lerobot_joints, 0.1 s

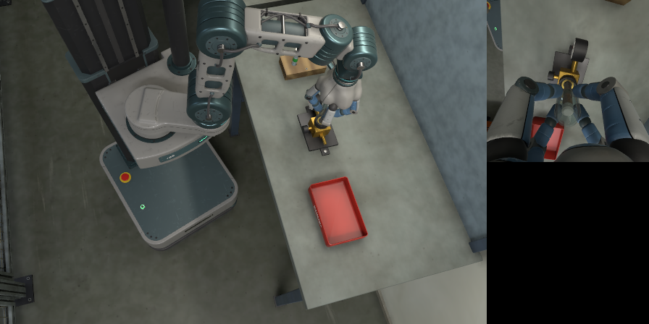R joints -51 -6 -1 109 1 72 17, 339 390 128, 1 0 -100, 78 62 0, 29, tips 0 -24 155, 24 0 156, 0 23 155, -24 0 155. Torso joints 518. Base. Camera 621 -126 1079, -27 24 -93, 55 84 5
{"j1.pos": -50.9, "j2.pos": -5.6, "j3.pos": -1.4, "j4.pos": 109.3, "j5.pos": 0.8, "j6.pos": 72.0, "j7.pos": 17.4, "grip.pos": 18, "thumb_x.pos": 0.0, "thumb_y.pos": -24.5, "thumb_z.pos": 155.2, "index_x.pos": 24.0, "index_y.pos": 0.0, "index_z.pos": 155.5, "middle_x.pos": 0.0, "middle_y.pos": 23.4, "middle_z.pos": 155.3, "ring_x.pos": -23.7, "ring_y.pos": 0.0, "ring_z.pos": 155.4, "t1.pos": 518.3, "forward.pos": 0.0, "left.pos": 0.0, "turn_left.pos": 0.0}

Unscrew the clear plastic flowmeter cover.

{"j1.pos": -46.4, "j2.pos": -12.0, "j3.pos": -0.9, "j4.pos": 108.0, "j5.pos": -0.3, "j6.pos": 73.1, "j7.pos": -7.8, "grip.pos": 9, "thumb_x.pos": 0.0, "thumb_y.pos": -5.4, "thumb_z.pos": 145.2, "index_x.pos": -6.8, "index_y.pos": 0.0, "index_z.pos": 136.6, "middle_x.pos": 0.0, "middle_y.pos": -6.4, "middle_z.pos": 136.5, "ring_x.pos": 7.0, "ring_y.pos": 0.0, "ring_z.pos": 135.6, "t1.pos": 518.6, "forward.pos": 0.1, "left.pos": 0.0, "turn_left.pos": 0.0}
